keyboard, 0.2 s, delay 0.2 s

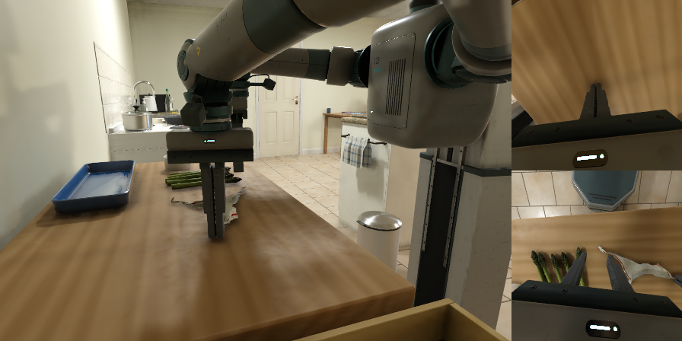R -47 170 746, 0 100 0, 9 0 -100, 49. L -70 217 468, 0 100 0, -100 0 -5, 2. Base. Camera 235, 0 24 97, 100 2 0

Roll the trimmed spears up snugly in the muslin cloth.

R> a2 r1 s4 e7 z7
